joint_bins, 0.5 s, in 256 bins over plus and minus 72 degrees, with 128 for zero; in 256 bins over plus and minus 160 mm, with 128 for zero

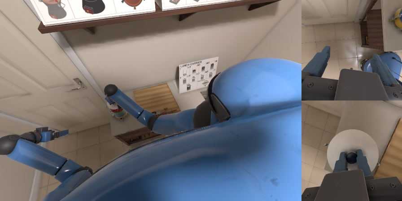R joints -26 21 90 -3 -92 8, 573 17 232, 31 10 -94, 31 -95 0, 25. L joints 33 13 109 23 -108 -52, 502 394 278, 37 -20 -90, -48 -88 0, 94. Torso joints 806. Base. Camera 88 -33 935, 43 -24 -87, -49 -87 0

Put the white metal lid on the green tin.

128 125 118 129 141 129 0 128 128 128 128 128 128 255 128 128 128 128
